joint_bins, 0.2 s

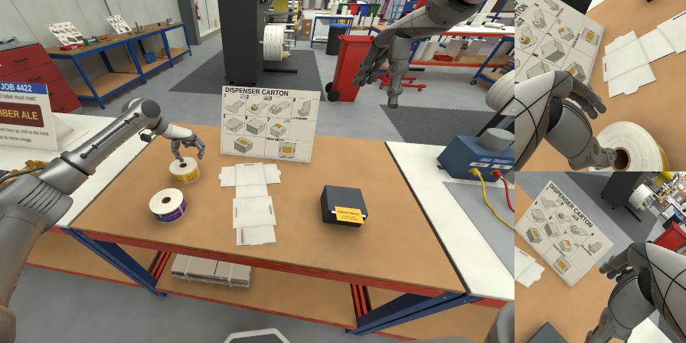R joints 73 79 -24 108 -97 102 -137, 529 -297 1272, 0 0 -100, 100 0 0, 104, tips 9 -10 133, 25 112 135, 7 113 135, -11 113 131. L joints 59 44 -41 78 90 -73 -38, 744 202 946, 0 0 -100, -30 95 0, 54, tips 13 -16 134, 25 -86 136, 7 -86 135, -11 -43 71. Torso joints 724. Base. Camera 138 -8 1427, 72 -7 -69, -9 -100 0

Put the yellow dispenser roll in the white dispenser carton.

128 128 128 128 128 128 128 255 128 128 128 128 128 128 128 128 128 128 128 128 126 127 128 127 127 130 126 131 128 128 128 128 128 128 128 128 128 128 128 128 128 128 128 128
